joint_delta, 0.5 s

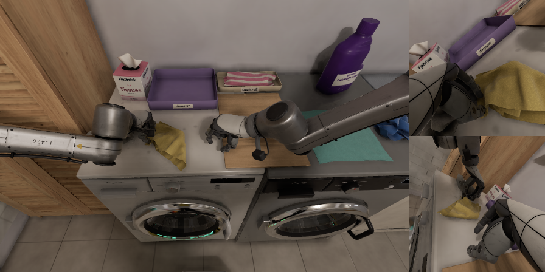R joints 89 59 -119 125 -13 -23 104, 518 -40 64, 13 20 -97, 52 82 24, 16, tips 15 28 134, 17 73 136, 7 47 80, -11 43 71. L joints 65 65 -92 128 21 -64 95, 590 196 19, 6 0 -100, -99 9 -6, 15, tips 16 -36 133, 25 -66 135, 6 -68 135, -11 -64 131. Torso joints 703. Base. Head 0 49. Camera 134 0 548, 66 0 -75, 0 -100 0

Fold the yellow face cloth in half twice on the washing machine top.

R500500500499501501500500t500500500i500500500m500500500r500500500 L493495500492493503500502t499502500i500500500m500500500r500502500 B500500500
